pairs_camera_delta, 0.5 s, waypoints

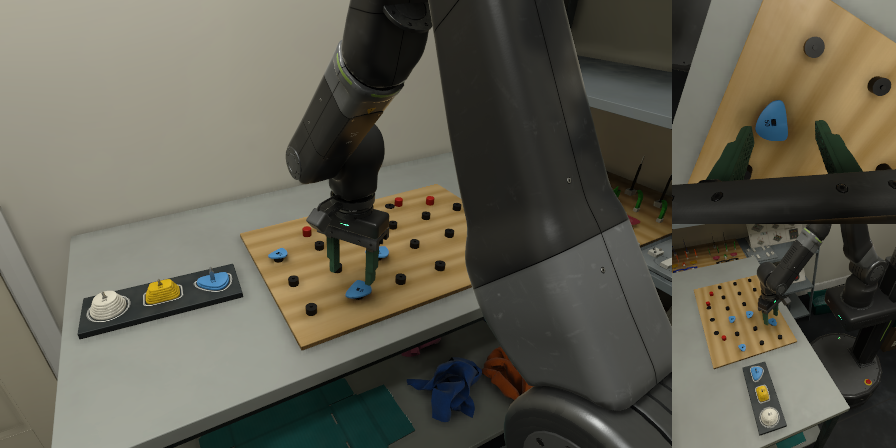R 28 80 743, 1 85 52, -85 -26 45, 60. Base. Camera 519, -2 -85 -52

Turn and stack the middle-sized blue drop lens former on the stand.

position x=+16 y=+4 z=+0 rotation rx=+0.0 ry=-0.8 rz=-0.4 grip=-6 | base forward=+0 left=+0 turn_left=+0.0
